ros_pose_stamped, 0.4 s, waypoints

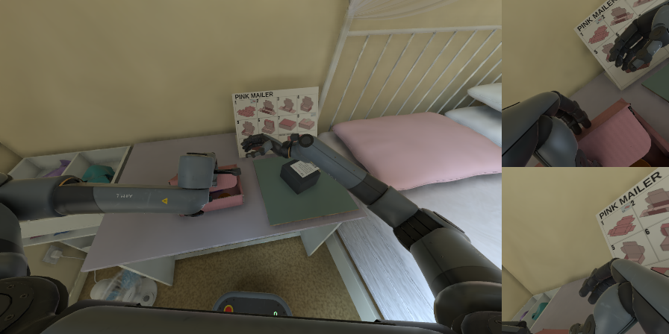R 605 43 933, -32 91 -26, 94 33 1, 40, tips 17 19 124, 26 75 125, 6 75 125, -15 75 121. L 490 153 911, 12 3 -99, -95 -27 -13, 48, tips 17 -13 124, 26 -77 125, 6 -79 124, -15 -75 121. Base. Head 3 48. Camera 128 4 1365, 67 4 -74, 5 -100 0
right_pose: {position: {x: 0.6052, y: 0.0427, z: 0.9326}, orientation: {x: -0.458, y: -0.650, z: -0.353, w: 0.494}}
right_gripper: {position: 0.0397}
right_thumb: {thumb_x: 0.0165, thumb_y: 0.0186, thumb_z: 0.1237}
right_index: {index_x: 0.0261, index_y: 0.0748, index_z: 0.1245}
right_middle: {middle_x: 0.0056, middle_y: 0.0747, middle_z: 0.1246}
right_ring: {ring_x: -0.0151, ring_y: 0.0752, ring_z: 0.1211}
left_pose: {position: {x: 0.4898, y: 0.1533, z: 0.9106}, orientation: {x: -0.797, y: 0.601, z: -0.042, w: 0.048}}
left_gripper: {position: 0.0485}
left_thumb: {thumb_x: 0.0166, thumb_y: -0.0130, thumb_z: 0.1236}
left_index: {index_x: 0.0263, index_y: -0.0774, index_z: 0.1246}
left_middle: {middle_x: 0.0056, middle_y: -0.0786, middle_z: 0.1241}
left_ring: {ring_x: -0.0151, ring_y: -0.0753, ring_z: 0.1211}
base: {forward: 0.0000, left: 0.0000, turn_left: 0.000}
head: {pan: 0.052, tilt: 0.839}

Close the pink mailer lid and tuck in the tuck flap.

right_pose: {position: {x: 0.6058, y: 0.0433, z: 0.9322}, orientation: {x: -0.458, y: -0.649, z: -0.353, w: 0.494}}
right_gripper: {position: 0.0400}
right_thumb: {thumb_x: 0.0163, thumb_y: 0.0183, thumb_z: 0.1237}
right_index: {index_x: 0.0260, index_y: 0.0746, index_z: 0.1244}
right_middle: {middle_x: 0.0056, middle_y: 0.0748, middle_z: 0.1246}
right_ring: {ring_x: -0.0153, ring_y: 0.0759, ring_z: 0.1210}
left_pose: {position: {x: 0.4854, y: 0.1535, z: 0.8981}, orientation: {x: -0.794, y: 0.600, z: -0.063, w: 0.077}}
left_gripper: {position: 0.0335}
left_thumb: {thumb_x: 0.0166, thumb_y: -0.0201, thumb_z: 0.1227}
left_index: {index_x: 0.0263, index_y: -0.0755, index_z: 0.1246}
left_middle: {middle_x: 0.0056, middle_y: -0.0767, middle_z: 0.1236}
left_ring: {ring_x: -0.0152, ring_y: -0.0758, ring_z: 0.1218}
head: {pan: 0.055, tilt: 0.838}
